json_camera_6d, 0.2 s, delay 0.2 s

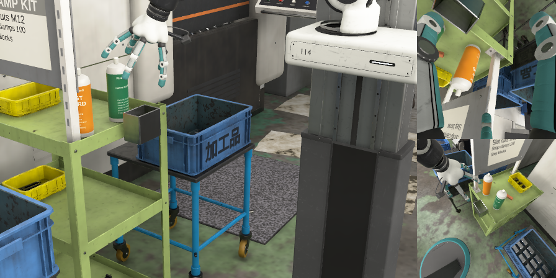R -197 -203 1595, -40 80 45, -69 6 -72, 158, tips 0 -90 147, 86 -28 147, 53 73 147, -53 73 147, -85 -28 147. Camera 1523, 0 -93 -37
{"arm": {"position": [-0.197, -0.203, 1.595], "rotation": [0.601, 0.596, -0.532, -0.692, 0.057, -0.719], "gripper": 0.158, "thumb": [0.000, -0.090, 0.147], "index": [0.086, -0.028, 0.147], "middle": [0.053, 0.073, 0.147], "ring": [-0.053, 0.073, 0.147], "little": [-0.085, -0.028, 0.147]}}

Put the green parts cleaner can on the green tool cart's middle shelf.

{"arm": {"position": [-0.201, -0.206, 1.598], "rotation": [0.202, 0.605, -0.770, -0.847, -0.287, -0.448], "gripper": 0.158, "thumb": [0.000, -0.090, 0.147], "index": [0.085, -0.028, 0.147], "middle": [0.053, 0.073, 0.147], "ring": [-0.053, 0.073, 0.147], "little": [-0.085, -0.028, 0.147]}}
